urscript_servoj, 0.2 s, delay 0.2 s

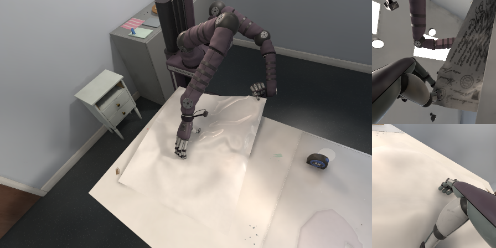R joints -3 54 -83 113 115 27 -58, 348 -643 896, 21 -1 -98, 8 -100 3, 114, tips 13 -47 121, 21 133 123, 3 134 123, -12 134 119, -31 134 100. L joints 9 105 39 58 73 86 160, 547 -270 980, 46 -84 29, 53 -1 -85, 0, tips 17 -36 140, 16 -44 142, 7 -38 65, -9 -36 58, -23 -35 52. Torso joints 594. Camera 664 -994 1754, -40 42 -81, 83 54 -13
servoj([-0.0546, 0.9369, -1.4569, 1.9700, 2.0143, 0.4736, -1.0139]) # right
rq_move(0) # right
set_thumb([0.013, -0.047, 0.121]) # right
set_index([0.021, 0.133, 0.123]) # right
set_middle([0.003, 0.134, 0.123]) # right
set_ring([-0.012, 0.134, 0.119]) # right
set_little([-0.031, 0.134, 0.100]) # right
servoj([0.1546, 1.8318, 0.6808, 1.0191, 1.2739, 1.4971, 2.7902]) # left
rq_move(255) # left
set_thumb([0.017, -0.036, 0.140]) # left
set_index([0.016, -0.044, 0.142]) # left
set_middle([0.007, -0.038, 0.065]) # left
set_ring([-0.009, -0.036, 0.058]) # left
set_little([-0.023, -0.035, 0.052]) # left
set_torso([0.594])

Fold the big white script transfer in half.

servoj([-0.0671, 0.9346, -1.4259, 1.9527, 1.9913, 0.4148, -0.9588]) # right
set_thumb([0.015, -0.047, 0.121]) # right
set_middle([0.005, 0.131, 0.125]) # right
set_little([-0.031, 0.133, 0.100]) # right
servoj([0.0737, 1.7925, 0.7044, 0.9387, 1.2109, 1.5374, 2.7403]) # left
set_thumb([0.015, -0.044, 0.137]) # left
set_index([0.017, -0.033, 0.137]) # left
set_little([-0.023, -0.035, 0.053]) # left
